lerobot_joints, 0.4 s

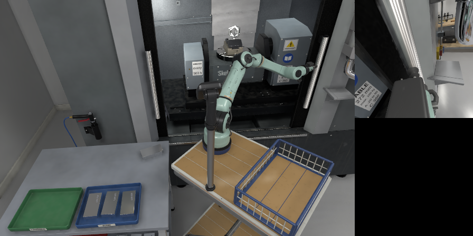R joints 73 56 -43 78 19 -30 18, 38 -864 440, -39 -92 0, -92 39 0, 40. Camera -375 842 1208, 58 -55 -60, -72 -69 -7
{"j1.pos": 73.4, "j2.pos": 55.7, "j3.pos": -43.2, "j4.pos": 78.3, "j5.pos": 19.5, "j6.pos": -29.7, "j7.pos": 18.1, "grip.pos": 100}

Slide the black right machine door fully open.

{"j1.pos": 76.0, "j2.pos": 58.1, "j3.pos": -42.8, "j4.pos": 73.1, "j5.pos": 19.4, "j6.pos": -27.5, "j7.pos": 18.4, "grip.pos": 100}
